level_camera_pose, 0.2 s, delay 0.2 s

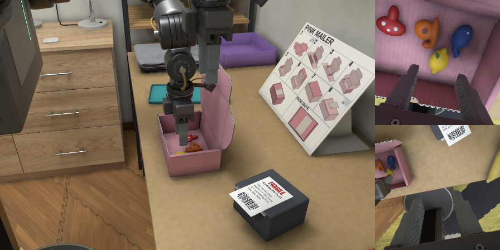R 38 245 587, 0 100 0, 22 0 -98, 38. L -17 512 782, 0 100 0, 21 0 -98, 49. Base. Camera 585, 0 52 85, 100 0 0
R509561397500600500522500402038 L496628446500600500521500402049 B500500500

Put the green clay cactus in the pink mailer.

L492618465503600501526500403049
